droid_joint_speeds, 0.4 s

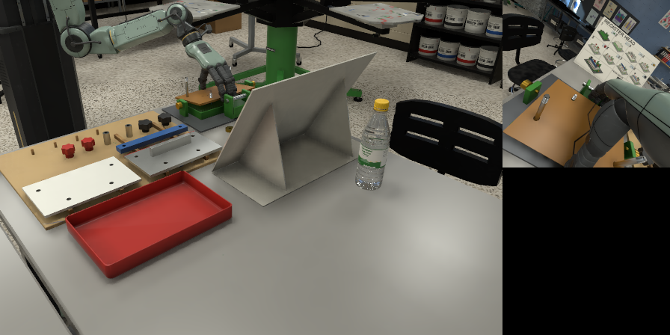R joints -35 2 108 -29 -78 47, 543 219 964, 11 3 -99, 97 -22 10, 115, tips 19 -22 142, 27 133 144, 5 134 146, -16 134 141. Torso joints 791. Base. Camera 1441 -847 1502, -50 70 -51, 81 59 1

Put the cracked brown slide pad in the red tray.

[-0.02, -0.02, 0.02, -0.02, -0.01, 0.02, 0.00, 0.001, 0.012, 0.007, 0.000, -0.013, 0.006, 0.002, -0.014, 0.009, 0.000, -0.019, 0.011, -0.001, 0.000, 0.000, 0.000]
